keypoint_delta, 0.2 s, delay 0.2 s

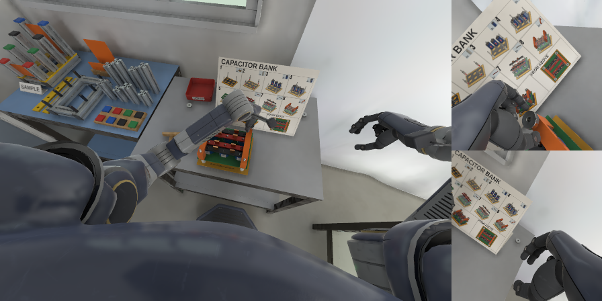R 388 378 231, -13 98 16, 11 -15 98, 35, tips 15 22 124, 24 71 126, 7 71 125, -10 41 65, -22 39 59. L 106 525 386, 1 100 -1, -52 0 -86, 25, tips 15 -19 125, 15 -74 126, 7 -44 66, -10 -42 59, -22 -41 52. Base. Head 12 63. Camera 660, 0 89 45, 100 0 0

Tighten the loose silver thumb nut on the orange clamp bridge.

R500500500500499504499500495t500500500i500500500r500500499l500500500 L500499498497500496502500504t500500500i500499500m500500507r500501506l502502506 B500500500 E499500
